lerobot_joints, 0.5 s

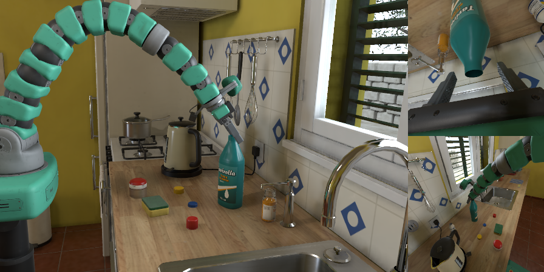R joints 12 11 -4 23 14 7 -8, 718 -100 242, 57 -9 -82, 14 99 -1, 80. Torso joints 442. Camera 291 -1172 496, 28 94 -22, 96 -28 3
{"j1.pos": 12.2, "j2.pos": 10.9, "j3.pos": -4.4, "j4.pos": 22.7, "j5.pos": 14.0, "j6.pos": 7.2, "j7.pos": -8.3, "grip.pos": 72, "t1.pos": 442.1}

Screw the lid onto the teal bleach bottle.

{"j1.pos": 12.2, "j2.pos": 9.9, "j3.pos": -4.4, "j4.pos": 23.0, "j5.pos": 13.9, "j6.pos": 7.8, "j7.pos": -8.3, "grip.pos": 72, "t1.pos": 442.1}
